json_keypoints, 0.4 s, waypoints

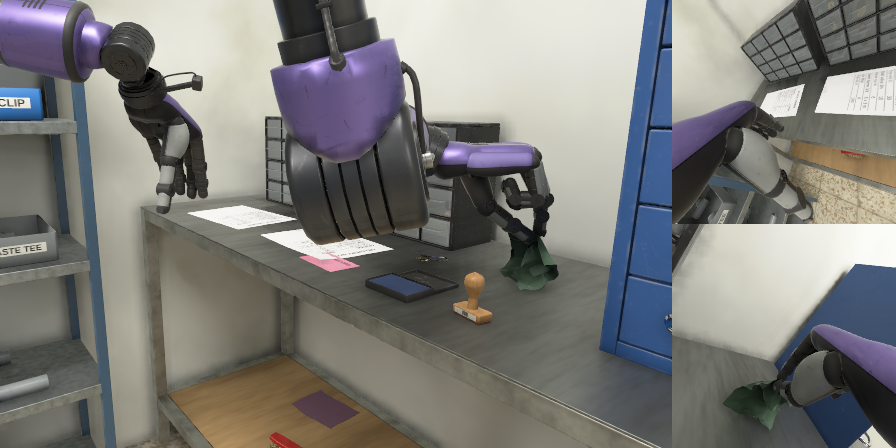R 641 -766 988, 5 -51 -86, 10 -85 52, 0, tips 27 72 216, 29 96 218, 12 79 110, -17 75 98, -39 74 89. L 764 -24 1009, 0 0 -100, -100 0 0, 168, tips 26 19 216, 37 -182 218, 7 -183 219, -22 -184 213, -49 -181 180. Camera -349 -502 1207, 97 11 -22, 11 -99 1
{"right": {"points": [634.2, -703.8, 1090.6, 639.6, -757.0, 982.7, 641.6, -774.0, 993.1], "thumb": [26.7, 71.7, 215.6], "index": [28.5, 96.5, 217.7], "middle": [11.7, 79.2, 109.9], "ring": [-17.3, 74.8, 97.8], "little": [-38.5, 73.7, 89.1]}, "left": {"points": [764.4, -23.9, 1128.9, 670.5, -24.1, 1008.8, 858.5, -24.0, 1008.9], "thumb": [26.4, 18.6, 216.2], "index": [36.8, -182.5, 218.3], "middle": [7.0, -183.1, 219.2], "ring": [-21.9, -183.9, 212.8], "little": [-49.0, -180.8, 180.0]}}

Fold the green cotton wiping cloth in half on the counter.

{"right": {"points": [635.3, -721.3, 1083.4, 635.6, -780.5, 978.5, 635.7, -797.2, 989.9], "thumb": [28.0, 86.6, 210.4], "index": [31.0, 80.9, 212.0], "middle": [11.6, 79.3, 110.0], "ring": [-17.5, 74.5, 97.7], "little": [-37.5, 72.9, 89.4]}, "left": {"points": [764.5, -23.9, 1128.8, 670.5, -24.0, 1008.8, 858.5, -23.9, 1008.8]}}
